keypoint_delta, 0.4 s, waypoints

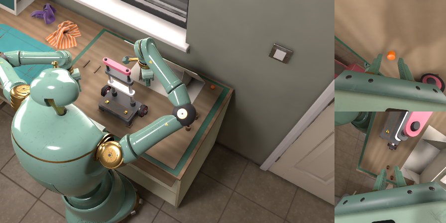R -84 1104 765, -2 100 -2, -16 1 99, 24. L -507 1409 911, 11 94 -33, 95 0 32, 44. Base. Camera 2248, 0 88 48, 100 0 0

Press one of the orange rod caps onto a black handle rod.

R500500500500501501500501501 L500508500500500500500500500 B500500500
